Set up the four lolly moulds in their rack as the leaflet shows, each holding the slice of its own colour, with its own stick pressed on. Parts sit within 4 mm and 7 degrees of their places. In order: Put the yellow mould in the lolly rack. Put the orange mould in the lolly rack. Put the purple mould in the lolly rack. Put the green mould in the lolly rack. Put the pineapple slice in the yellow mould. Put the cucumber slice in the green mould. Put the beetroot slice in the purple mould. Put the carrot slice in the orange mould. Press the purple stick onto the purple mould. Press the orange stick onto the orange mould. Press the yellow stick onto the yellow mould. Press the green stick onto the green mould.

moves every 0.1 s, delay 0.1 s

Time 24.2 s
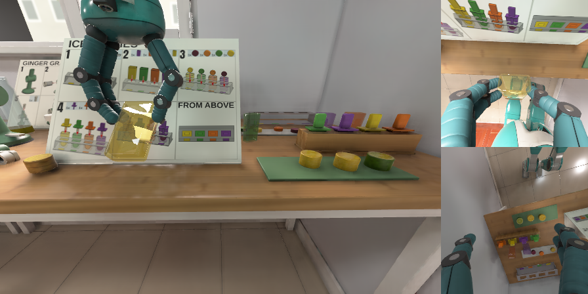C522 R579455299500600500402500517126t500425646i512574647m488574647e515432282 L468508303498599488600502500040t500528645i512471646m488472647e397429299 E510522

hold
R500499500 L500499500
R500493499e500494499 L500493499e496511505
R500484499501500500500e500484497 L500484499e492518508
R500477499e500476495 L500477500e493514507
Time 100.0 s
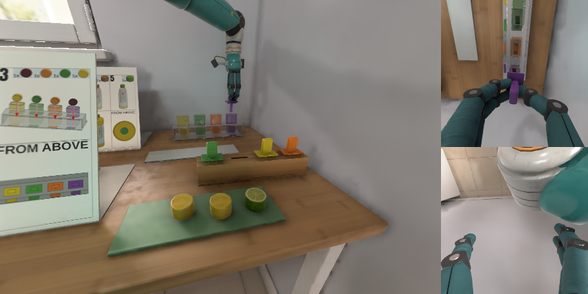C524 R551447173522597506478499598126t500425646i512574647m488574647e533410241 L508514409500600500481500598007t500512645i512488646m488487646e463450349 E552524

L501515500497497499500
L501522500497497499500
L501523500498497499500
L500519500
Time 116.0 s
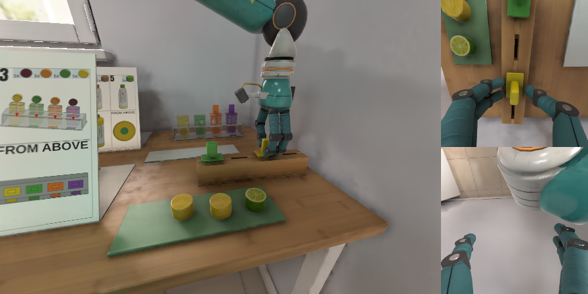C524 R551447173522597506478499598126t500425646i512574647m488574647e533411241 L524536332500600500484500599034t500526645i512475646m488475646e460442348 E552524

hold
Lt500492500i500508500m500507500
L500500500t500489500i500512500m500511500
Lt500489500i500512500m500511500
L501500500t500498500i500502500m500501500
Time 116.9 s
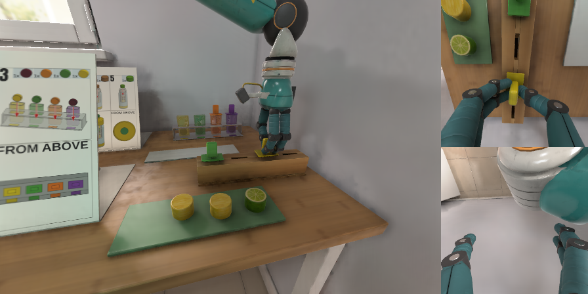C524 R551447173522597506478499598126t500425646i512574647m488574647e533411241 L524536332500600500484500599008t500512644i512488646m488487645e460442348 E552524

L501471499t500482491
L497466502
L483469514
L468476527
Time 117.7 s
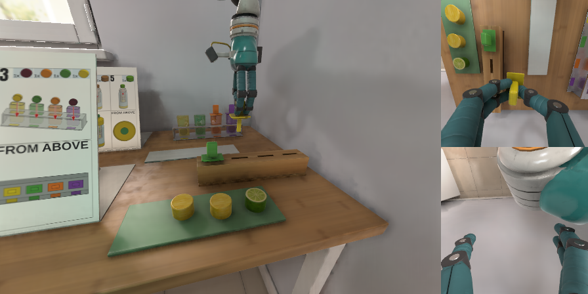C524 R551447173522597506478499598126t500425646i512574647m488574647e534411241 L509516346501600500484500599007t500511644i512488645m488488645e436439344 E552524

L457494544
L459495546
L459495546501499500500
L458495546
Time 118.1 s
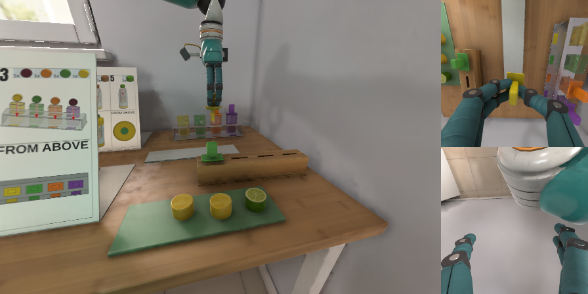C524 R551447173522597506478499598126t500425646i512574647m488574647e534410241 L491513365500600499483501599006t500511644i512488645m488488645e421443340 E552524

L459495546
L460494546
L462495543501499501500
L465498538
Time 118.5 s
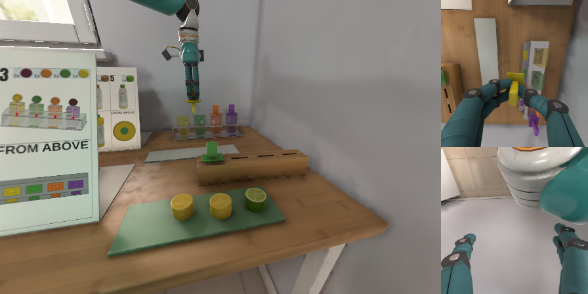C524 R551447173522597506478499598126t500425646i512574647m488574647e534410241 L470511387501600499482501598006t500511644i512488645m488488645e416444337 E552524

L472501529
L480504521
L489507512
L495508504
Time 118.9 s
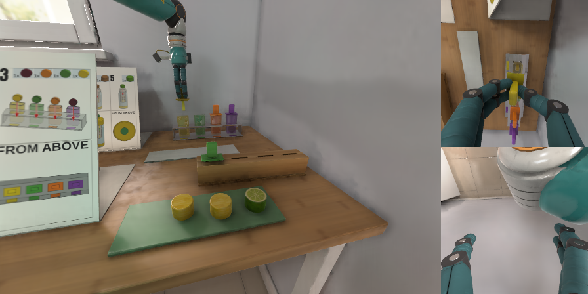C524 R551447173522597506478499598126t500425646i512574647m488574647e534411241 L459511398500600499481501598006t500511644i512488645m488488645e416444338 E552524

L499507500
L500506500
L500503500
L500501500
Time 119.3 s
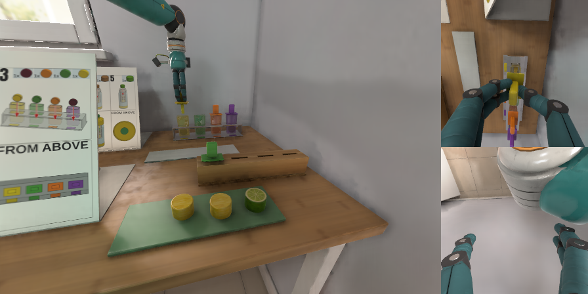C524 R551447173522597506478499598126t500425646i512574647m488574647e534411241 L459514399500600500481500598006t500511644i512488645m488488645e417445338 E552524

hold
hold
L497506501497498499500
L495512503495497498500
L497522502496498498500
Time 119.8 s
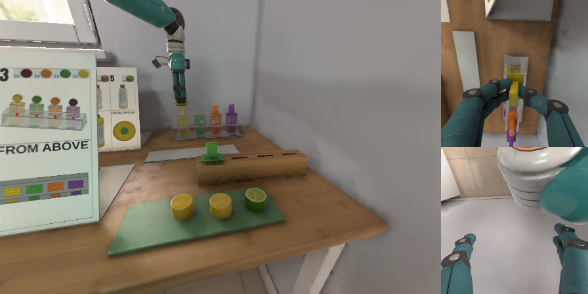C524 R551447173522597506478499598126t500425646i512574647m488574647e533411241 L458516399501600497479503598006t500511644i512488645m488488645e417445338 E552524

L500528500
L501523499
L500514499
L499511499
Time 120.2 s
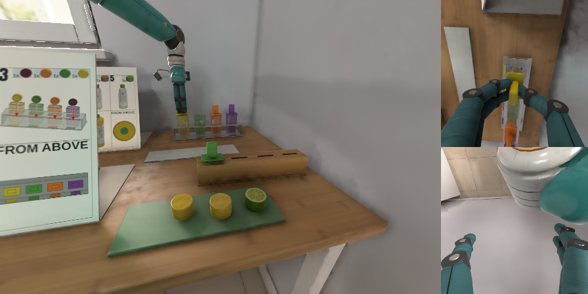C524 R551447173522597506478499598126t500425646i512574647m488574647e533411241 L458526399502600495478506597006t500511644i512488645m488488645e420446340 E552524

L499510500
L499508500
L499506500
L498500500
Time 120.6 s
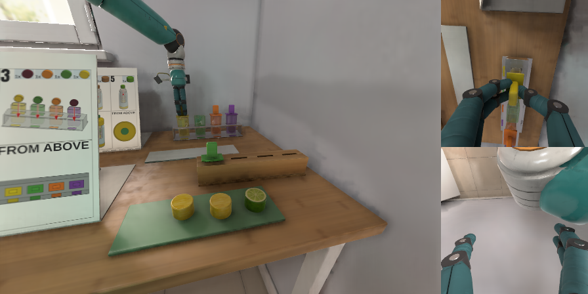C524 R551447172522597506478499598126t500425646i512574647m488574647e533411241 L458527399503600495478505598006t500511643i512488645m488488645e420447341 E552524

L498494500
L498493500
hold
hold
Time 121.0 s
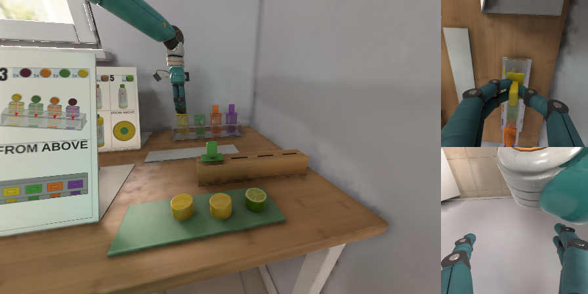C524 R551447173522597506478499598126t500425646i512574647m488574647e534411241 L457525399502600495479505598006t500511644i512488646m488488645e419446340 E552524

hold
L500503500
L501506500499499500500
L501505500
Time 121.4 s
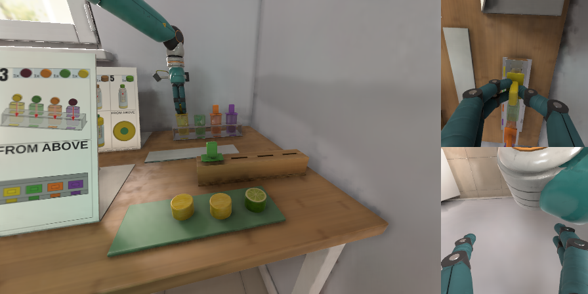C524 R551447173522597506478499598126t500425646i512574647m488574647e533411241 L457526399503600495478506597006t500511644i512488645m488488645e419446340 E552524

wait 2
Lt500487494i500511495m500512495
L500501500t500496499i500504499m500504499
Lt500501500i500499500m500499500
L500499500t500502500i500498500m500498500
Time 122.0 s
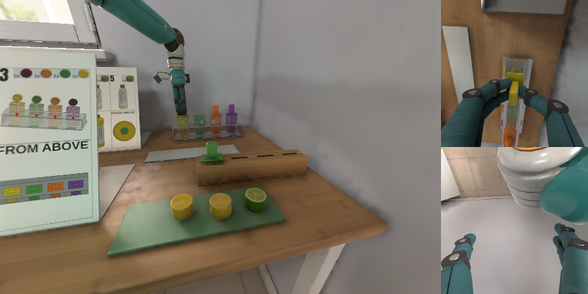C524 R551447173522597506478499598126t500425646i512574647m488574647e533411241 L457527399503600494478506597008t500512644i512488646m488487646e420447341 E552524

L500492500t500503500i500497500m500497500
L500483499t500504500i500496500m500496500
L501473496t500510500i500490500m500491500
L505467491500501500500t500510501
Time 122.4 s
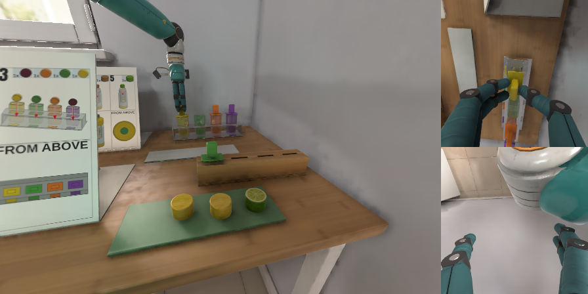C524 R551447173522597506478499598126t500425646i512574647m488574647e534411241 L457522399502600494478506597016t500516644i512484646m488483646e419446340 E552524

L513468475
L519475459500501501500t500504501i500497501m500497501
L523484450501501501500m500498501
L526492447501502501500
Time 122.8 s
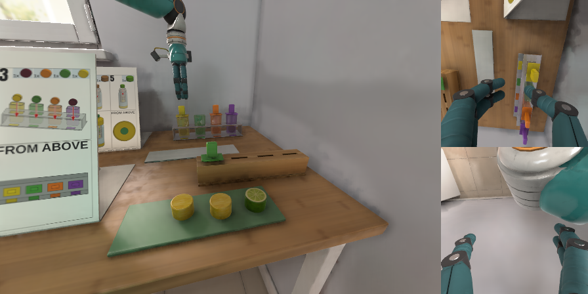C524 R551447173522597506478499598126t500425646i512574647m488574647e533411241 L464510386502600495479505598032t500525645i512476646m488476646e413444335 E552524

L527502446501502500500e489503493
L527509446501502500500
L527513447
L524514448500501501500
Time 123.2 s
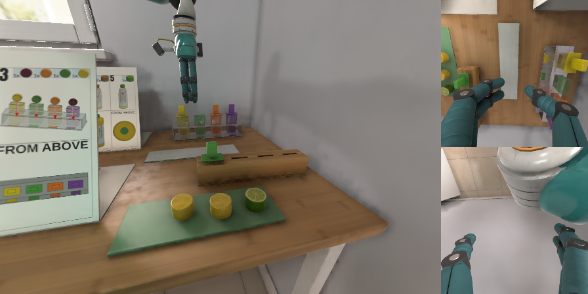C524 R551447173522597506478499598126t500425646i512574647m488574647e534411241 L475511363501600498482502598034t500526645i512475647m488475647e408444332 E552524

L523515448501501500500
L522515446501501500500
L520513449
L518511455
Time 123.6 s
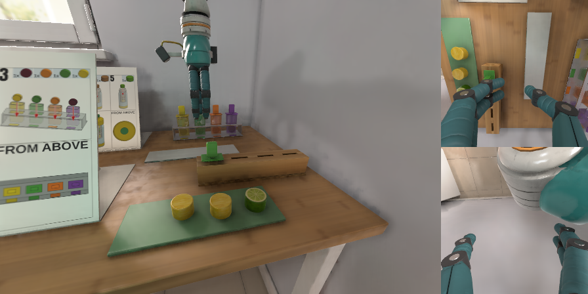C524 R551447173522597506478499598126t500425646i512574647m488574647e533411241 L485517341500600500483500599034t500526645i512475647m488475647e411444334 E552524

L514511465
L508513478
L503514489500500500500
L501512497
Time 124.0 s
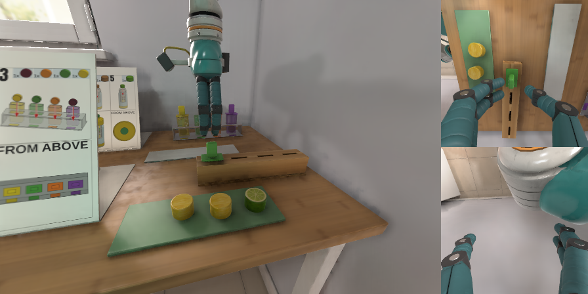C524 R551447173522597506478499598126t500425646i512574647m488574647e533411241 L490522327500600500483500599034t500526645i512475647m488475647e418444339 E552524

L500507500
L500503500
hold
hold
L503505499
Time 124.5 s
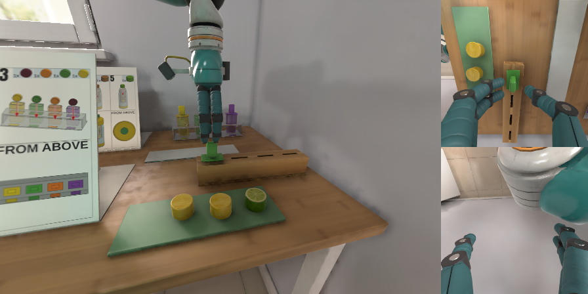C524 R551447173522597506478499598126t500425646i512574647m488574647e533410241 L490525327500600500483500599034t500526645i512475647m488475647e420444340 E552524

L505510498500501500500
L504517498
L502521499
L500518500
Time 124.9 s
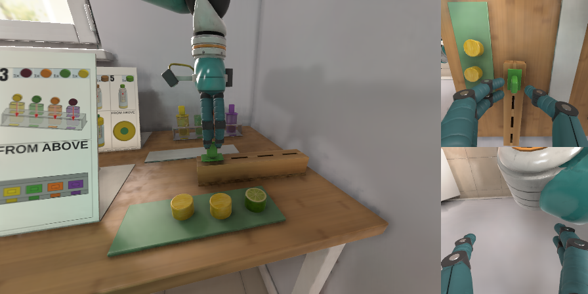C524 R551447173522597506478499598126t500425646i512574647m488574647e533410241 L491528327500600500484500599034t500526645i512475647m488475647e423445341 E552524

L500513500e505500502
Le503498501
L500501501
hold
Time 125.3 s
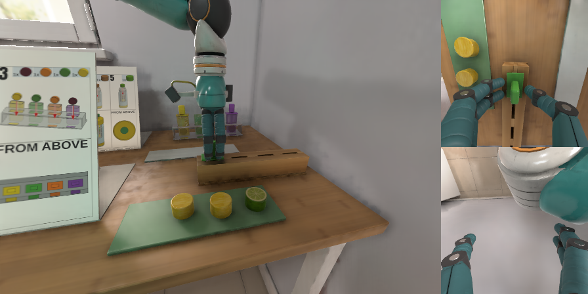C524 R552447173522597506478499598126t500425646i512574647m488574647e534410241 L492535326500600500484500599034t500526645i512475647m488475647e426445343 E552524

L500501500
Lt500496500i500505500m500505500
Lt500488500i500513500m500512500
L500500499m500512500
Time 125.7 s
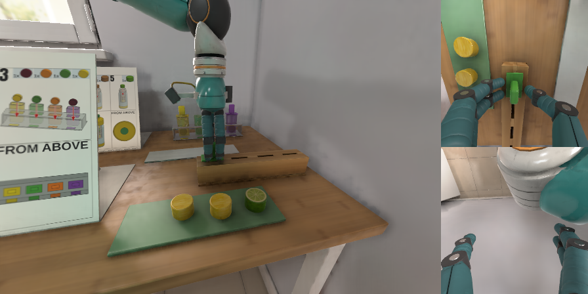C524 R551447173522597506478499598126t500425646i512574647m488574647e534411241 L491535327500600500484500599032t500525645i512476647m488476647e425446343 E552524

L501500499t500497499i500503499m500503499
Lt500490496i500509497m500509497
L501499501t500498499i500503499m500502499
L500497501t500490497i500509498m500508498
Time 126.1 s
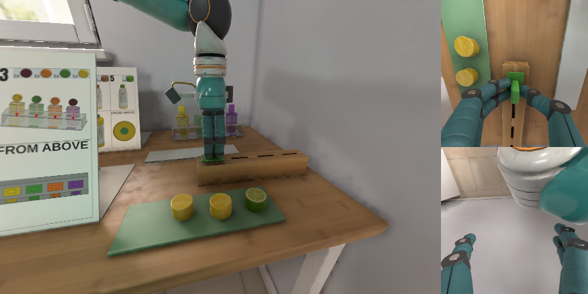C524 R551447173522597506478499598126t500425646i512574647m488574647e533411241 L492535326500600500484500599011t500515644i512487646m488486646e426446343 E552524

L499490500t500484493i500514495m500514495
L499482500t500479490i500517493m500517493
L499472501t500481491i500515493m500515494
L499467504t500483491m500514494
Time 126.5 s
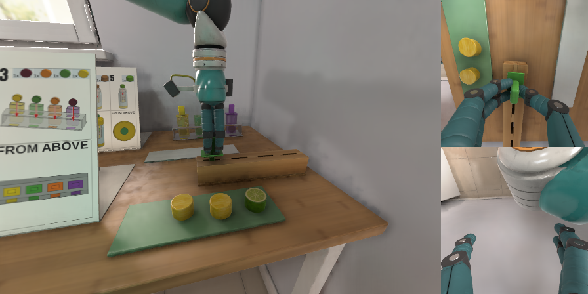C524 R551447173522597506478499598126t500425646i512574647m488574647e533411241 L492531327500600500484500599007t500512644i512489646m488489646e424445342 E552524

L496471519t500484493i500513495m500513495
L492479537t500485493i500512495m500512495
L487486551499499500500t500486494
L485490557t500487494i500511495m500511495
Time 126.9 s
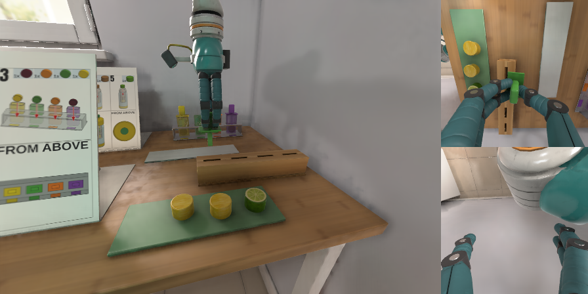C524 R551447173522597506478499598126t500425646i512574647m488574647e533411241 L490519335500600500484500599007t500512644i512489646m488488646e417443338 E552524

L485490560500499500500m500511496
L486489560t500488495i500510496m500510496
L488490559
L489492559501499501500
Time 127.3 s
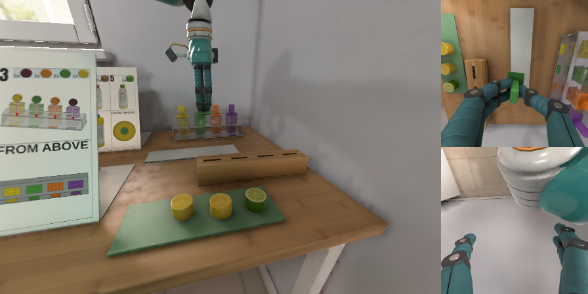C524 R551447173522597506478499598126t500425646i512574647m488574647e533411241 L483514360501600499483501598007t500512644i512489646m488488646e413443336 E552524

L489493558
L488493556t500489495i500509496m500509496
L488493553
L489493550e523499510
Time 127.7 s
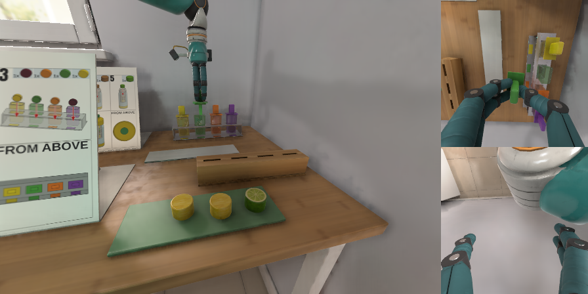C524 R551447173522597506478499598126t500425646i512574647m488574647e533410241 L478511385500600499482501598007t500513644i512489646m488488646e420444339 E552524

L492497538
L496502525
L497508512
L499509504501499500500
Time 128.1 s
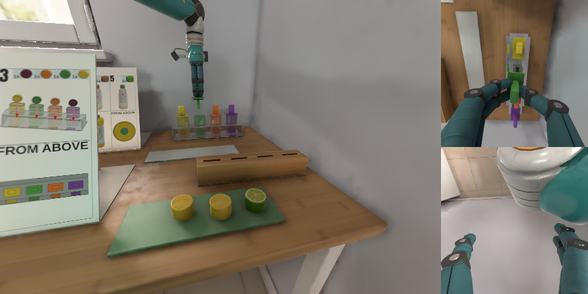C524 R551447173522597506478499598126t500425646i512574647m488574647e533411241 L474510401500600499482501598007t500513644i512489646m488488646e428444343 E552524

L501508501
L501506501
L501504500
hold
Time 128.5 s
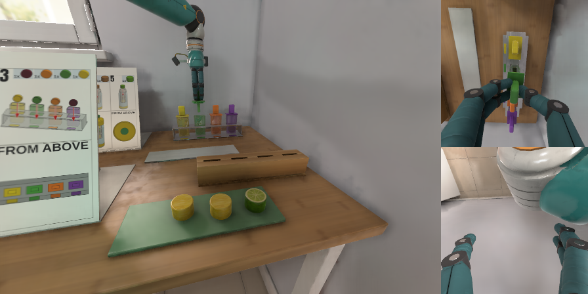C524 R551447173522597506478499598126t500425646i512574647m488574647e533411241 L474513403500600500481500598007t500513644i512489646m488488646e429445344 E552524

L500500500
hold
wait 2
L501508500499499500500
L501516500498498500500
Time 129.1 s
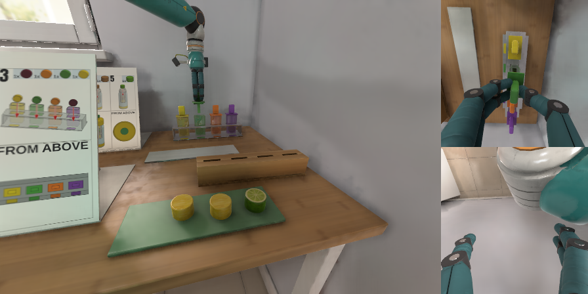C524 R551447173522597506478499598126t500425646i512574647m488574647e533411241 L474514403500600500481500598007t500513644i512489646m488488646e429445344 E552524

L501523500497498500500
L500525500
L500521500
L500514500
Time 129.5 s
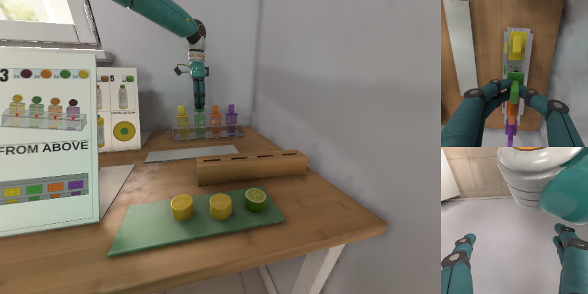C524 R551447173522597506478499598126t500425646i512574647m488574647e533411241 L475522402500600497479503598007t500513644i512489646m488488646e432448345 E552524

L501512500
L501512500
L501509500
L501507500499500500500t500486494i500512495m500512496
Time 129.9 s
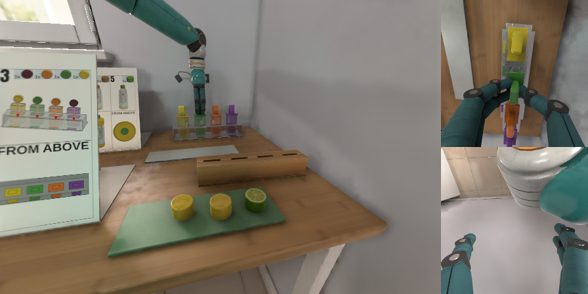C524 R551448172522597506478499598126t500425646i512574647m488574647e533411241 L475527403500600497479503598007t500512644i512489646m488488645e432449346 E552524

L501500501t500483492i500514494m500513495
L500494500m500514495
L500494500
hold
